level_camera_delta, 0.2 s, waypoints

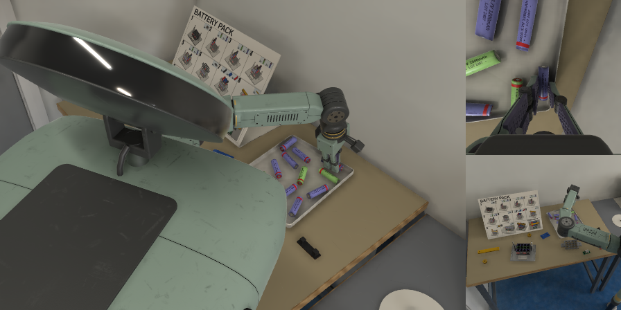R 291 897 980, 19 96 23, 60 -30 74, 17. Base. Camera 925, 0 67 75, 100 0 0

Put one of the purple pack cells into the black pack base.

R500491499500500500483 B500500500
